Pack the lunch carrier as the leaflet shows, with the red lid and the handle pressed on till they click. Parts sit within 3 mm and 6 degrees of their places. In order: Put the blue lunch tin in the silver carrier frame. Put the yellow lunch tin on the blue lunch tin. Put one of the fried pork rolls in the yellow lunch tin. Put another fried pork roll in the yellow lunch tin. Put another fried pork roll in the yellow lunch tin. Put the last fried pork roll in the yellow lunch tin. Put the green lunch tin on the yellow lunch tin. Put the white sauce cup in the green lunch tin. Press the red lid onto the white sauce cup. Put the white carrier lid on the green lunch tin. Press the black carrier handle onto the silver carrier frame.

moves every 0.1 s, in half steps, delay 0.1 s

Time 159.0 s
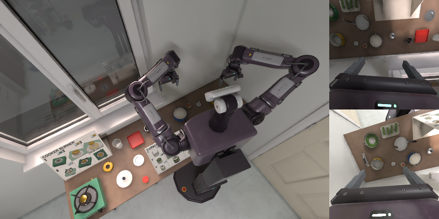C558 R595724433500600500405500467110e649644381 L491720425500600500406500467110e456646359

R519502505503500505500
R528504505502500507500
R533506507502500507500e518514486
R537510508502498507500e521516485
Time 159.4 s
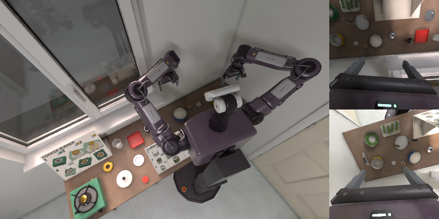C558 R600726435495600501406496467110e653647379 L491720425500600500406500467110e456646359

R539514509504496509500e527528485
R539522509503496511500e531536486
R540530507503494513500e531542486
R538538504503492513500
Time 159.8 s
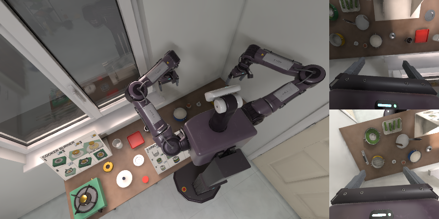C558 R609730438487599503407489464110e660654375 L491720425500600500406500467110e456646359

R531546500503488513500
R520554495500486515500
R508564494500482516500e520570501
R493570494502478517500e517580507
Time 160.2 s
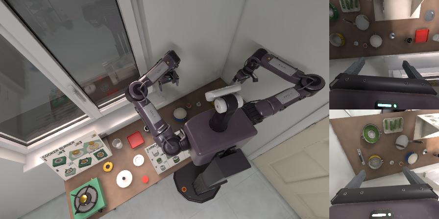C558 R615741438475597501413478455110e667667372 L492720425500600500406500467110e455646359

R477576494502478517500e511584513
R460578495499480518500e501588525
R439578494499480520500e493592533
R423576494499478520500e483590541
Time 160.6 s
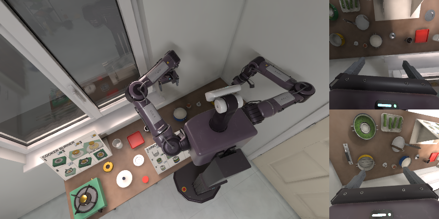C558 R608759438462592496426466442110e669684375 L491720425500600500406500467110e455646359

R410570496500474516500e470582550
R395564496502468515500e459574559
R391560491503466511500e450562563
R391554489504464507500e443548563
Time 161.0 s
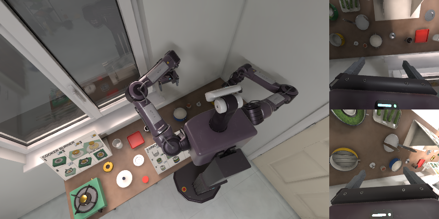C558 R588774438452587486445458428110e663701385 L491720425500600500406500467110e456646359

R394546488507462504500e436536568
R402540488510460501500e433524565
R411534486513458497500e426512567
R420530489516458494500e425500562
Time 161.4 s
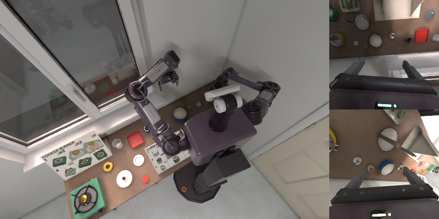C558 R565785436456587476471461413110e650709399 L491720425500600500406500467110e455646359

R433526496517458490500e422490559
R446520502518460488500e423482554
R457516507520462487500e427474547
R468512512521464485500e429468541
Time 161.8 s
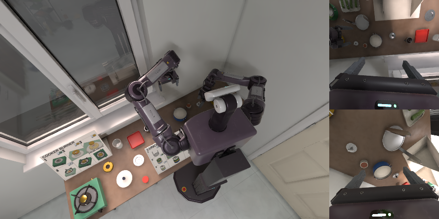C558 R551791435470592476498474403110e633707411 L491720425500600500406500467110e456646359

R476508518521466485500e433468534
R484504522521470485500e439466527
R491500526521474485500e442466524
R496496530519476484500e448470517
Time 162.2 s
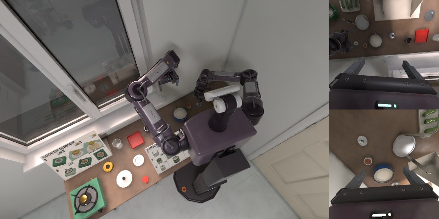C558 R547793440486598486521489403110e620700418 L491720425500600500406500467110e456646359

R498494529516480486500e453476512
R499492525515484490500e462478510
R502492521513486491500e469476506
R502492515508490492500
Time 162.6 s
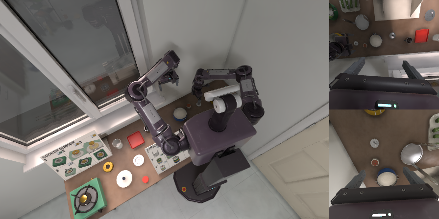C558 R546792447497600496534498406110e611694421 L491720425500600500406500467110e456646359

R502494509505494495500
R501498502
hold
hold
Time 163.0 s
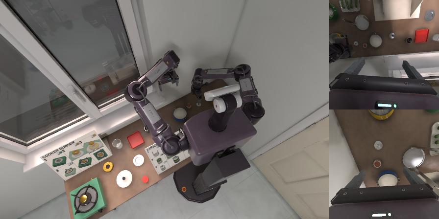C558 R546791449500600500538500408110e608691421 L491720425500600500406500467110e455646359

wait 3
R502498494
hold
hold
R499498496
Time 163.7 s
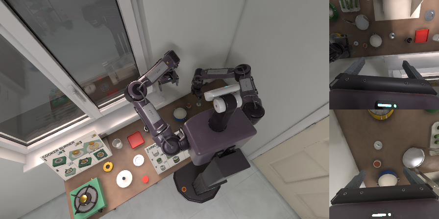C558 R547791449500600500538500407110e609691421 L491720425500600500406500467110e455646359

hold
R499500496500498500482 L497502495500500500460
R491504494500494500500 L491514489500500500460e497502497
R482510489500488500500 L480530482500500500460e489498487
R470520481502478501500 L465550470e475498477
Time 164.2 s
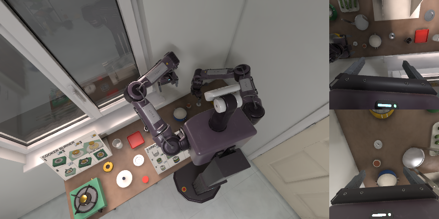C558 R545792448500600499541499409110e608692421 L490722424500600500406500467110e455646359

R459526476502470501500 L455566461500502500500e459512474
R453530475500466500500 L449576453501502498465e449528476
R449532474500464500500 L448582448e444540477
R450534472500464500500 L448584448500502500500e442550476
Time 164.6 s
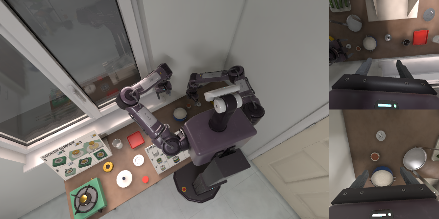C558 R536798444500600500561500421092e600694422 L480738415500600500405500468066e446648352

R452534472502464501500 L450584447e449550476
R453534475502464501500 L453582446e455544473
R454534473500462500500 L455580446502502501500e458552472
R455534473500464500500 L453580446e457560468
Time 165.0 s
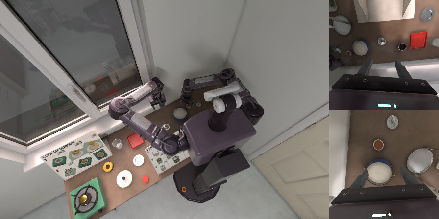C558 R525806438500600500581500441092e588698421 L469756404500600500405500469066e434658345

R453532475501464502500 L450582447500502500500e459566466
R457530476499466502500 L452582450500504500500e464564463
R463528477500470500500 L452582450e468566458
R473520484502478501500 L450580449e471568453
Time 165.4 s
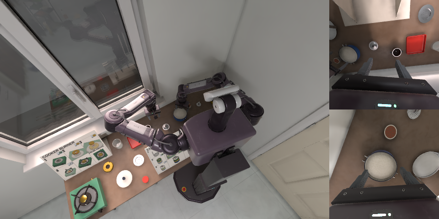C558 R515814433500600499594500465092e576702417 L457775392501600500404500471066e425672336

R482512489502486501500 L449578451500502500500e478568452
R493504494500492500500 L447580452e485558457
R501500496 L444580454501502502500e488548459
L444580456501502502500e495540464
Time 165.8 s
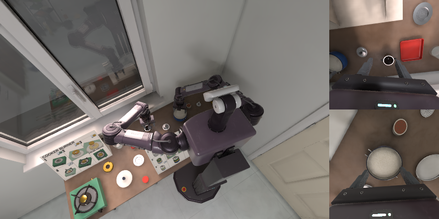C558 R511816431500600500597500474092e570704414 L445794382501600499404500473066e419686325

L446578456500502500500
L449580453500502500500e499532475
L451580451502502501500
L458574447502502501500
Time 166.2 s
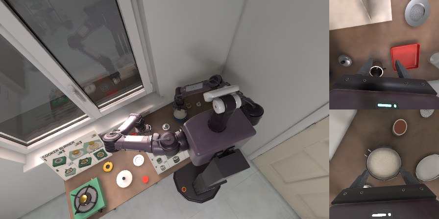C558 R511816431500600500597500474092e571704415 L433812372500600499403500474066e418694317

L470566450e502526486
L482548460e503524490
L491530471
L497512487
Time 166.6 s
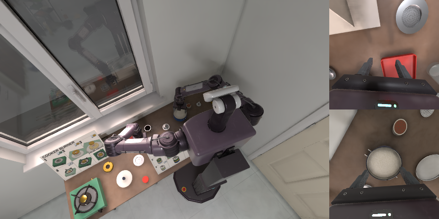C558 R511816431500600500597500474092e571704415 L426825362500600500403500475066e419699313

L502502494500502500500
L502498499
R502498499
hold
hold
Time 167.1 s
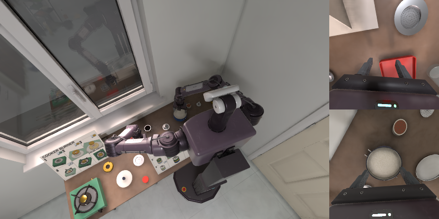C558 R511816431500600500597500474092e570704415 L426827361500600500403500476066e419700313

R504498499 L504496499
R506498500 L507496498
hold
hold
hold
